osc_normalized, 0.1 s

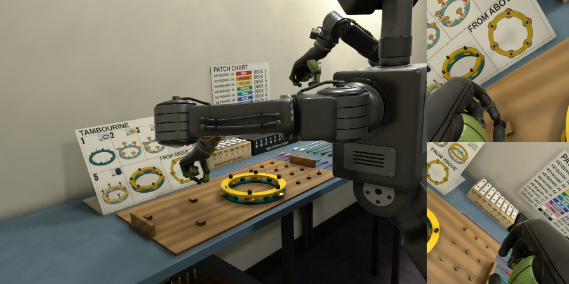R 368 -200 344, -1 -1 -100, 100 0 -1, 14, tips 17 26 106, 17 68 108, 7 44 74, -10 40 66, -21 39 60. L 543 167 70, 1 1 -100, -100 -7 -1, 2, tips 17 -34 106, 18 -58 108, 7 -44 63, -10 -42 56, -22 -41 51. Base. Camera -251 824 439, 71 -66 -22, -69 -72 -7

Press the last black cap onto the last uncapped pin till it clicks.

[0.000, 0.000, 0.000, 0.000, 0.000, 0.000, 0.70, 0.000, 0.000, 0.000, 0.000, 0.000, 0.000, 0.000, 0.000, 0.000, 0.000, 0.000, 0.000, 0.000, 0.000, 0.000, -0.068, -0.110, -0.005, 0.003, -0.004, -0.080, 1.00, 0.000, 0.000, 0.000, 0.000, 0.000, 0.000, 0.000, 0.000, 0.000, 0.000, 0.000, 0.000, 0.000, 0.000, 0.000, 0.000, 0.000, 0.000]
